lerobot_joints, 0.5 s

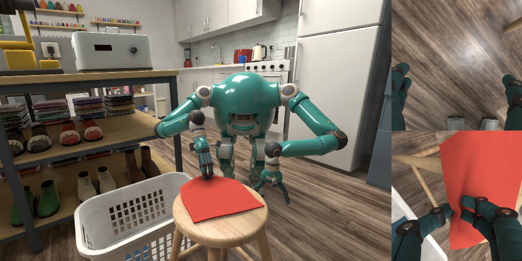R joints 88 57 -28 111 51 -84 29, 682 -139 465, 49 24 -84, 75 38 54, 9, tips 0 -13 146, 12 14 146, -12 12 147. L joints 87 52 -56 109 -123 91 -19, 515 120 280, 0 0 -100, 0 -100 0, 126, tips 0 75 145, 12 -74 147, -12 -74 147. Torso joints 16. Camera 1347 -17 847, -93 -22 -28, -21 98 -4
{"right_j1.pos": 87.6, "right_j2.pos": 56.7, "right_j3.pos": -28.2, "right_j4.pos": 111.1, "right_j5.pos": 50.6, "right_j6.pos": -84.4, "right_j7.pos": 28.9, "right_grip.pos": 7, "right_thumb_x.pos": 0.0, "right_thumb_y.pos": -13.0, "right_thumb_z.pos": 145.6, "right_index_x.pos": 11.5, "right_index_y.pos": 13.6, "right_index_z.pos": 146.5, "right_middle_x.pos": -11.5, "right_middle_y.pos": 11.7, "right_middle_z.pos": 146.7, "left_j1.pos": 87.1, "left_j2.pos": 52.2, "left_j3.pos": -56.4, "left_j4.pos": 109.2, "left_j5.pos": -122.9, "left_j6.pos": 90.6, "left_j7.pos": -18.7, "left_grip.pos": 100, "left_thumb_x.pos": 0.0, "left_thumb_y.pos": 75.2, "left_thumb_z.pos": 145.4, "left_index_x.pos": 11.5, "left_index_y.pos": -74.1, "left_index_z.pos": 146.5, "left_middle_x.pos": -11.5, "left_middle_y.pos": -74.1, "left_middle_z.pos": 146.5, "t1.pos": 15.9}

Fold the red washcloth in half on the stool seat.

{"right_j1.pos": 88.2, "right_j2.pos": 56.6, "right_j3.pos": -28.1, "right_j4.pos": 111.1, "right_j5.pos": 50.9, "right_j6.pos": -84.9, "right_j7.pos": 28.9, "right_grip.pos": 1, "right_thumb_x.pos": 0.0, "right_thumb_y.pos": -14.6, "right_thumb_z.pos": 145.6, "right_index_x.pos": 11.5, "right_index_y.pos": 4.8, "right_index_z.pos": 146.6, "right_middle_x.pos": -11.5, "right_middle_y.pos": 1.7, "right_middle_z.pos": 146.9, "left_j1.pos": 87.1, "left_j2.pos": 52.2, "left_j3.pos": -56.4, "left_j4.pos": 109.2, "left_j5.pos": -122.9, "left_j6.pos": 90.6, "left_j7.pos": -18.7, "left_grip.pos": 100, "left_thumb_x.pos": 0.0, "left_thumb_y.pos": 75.2, "left_thumb_z.pos": 145.4, "left_index_x.pos": 11.5, "left_index_y.pos": -74.1, "left_index_z.pos": 146.5, "left_middle_x.pos": -11.5, "left_middle_y.pos": -74.1, "left_middle_z.pos": 146.5, "t1.pos": 15.9}
